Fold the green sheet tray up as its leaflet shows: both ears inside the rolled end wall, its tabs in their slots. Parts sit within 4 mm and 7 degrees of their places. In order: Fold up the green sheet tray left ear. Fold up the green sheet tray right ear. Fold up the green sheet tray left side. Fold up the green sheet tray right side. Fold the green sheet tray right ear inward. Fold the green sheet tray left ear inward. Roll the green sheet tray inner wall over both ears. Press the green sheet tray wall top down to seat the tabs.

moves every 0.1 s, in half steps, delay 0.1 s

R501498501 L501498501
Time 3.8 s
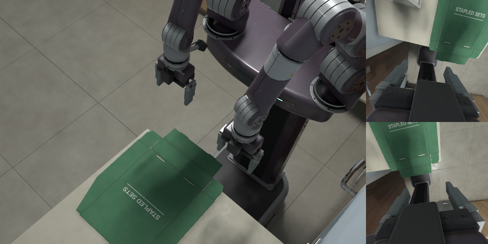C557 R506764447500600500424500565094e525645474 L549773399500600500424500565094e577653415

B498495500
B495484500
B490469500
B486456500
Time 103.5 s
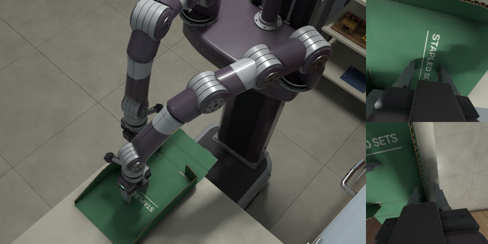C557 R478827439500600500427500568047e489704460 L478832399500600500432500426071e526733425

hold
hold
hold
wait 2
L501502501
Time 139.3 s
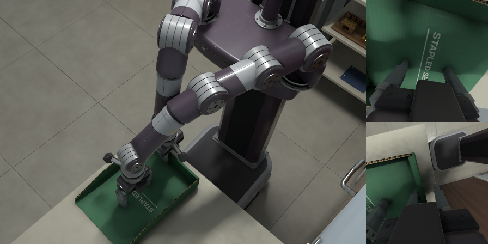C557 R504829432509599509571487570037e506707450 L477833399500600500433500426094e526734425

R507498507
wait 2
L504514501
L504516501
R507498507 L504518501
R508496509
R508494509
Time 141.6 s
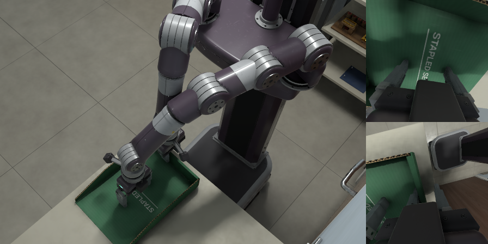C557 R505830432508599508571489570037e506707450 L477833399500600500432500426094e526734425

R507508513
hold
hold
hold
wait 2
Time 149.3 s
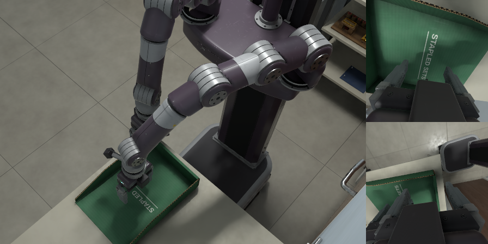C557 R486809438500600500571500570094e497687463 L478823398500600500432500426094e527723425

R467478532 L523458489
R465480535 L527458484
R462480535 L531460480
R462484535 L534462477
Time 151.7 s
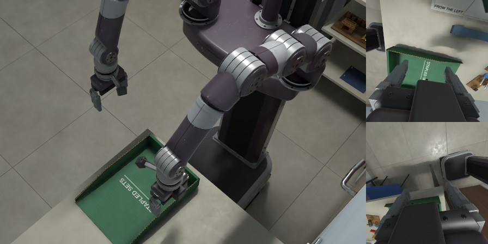C557 R456798464500600500571500570094e479678484 L503801379500600500433500426094e542698414

hold
hold
hold
hold
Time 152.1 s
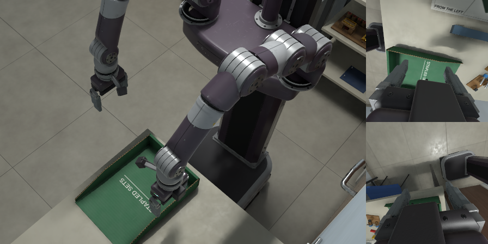C557 R456798464500600500571500570094e479678484 L503801379500600500433500426094e542698414

done
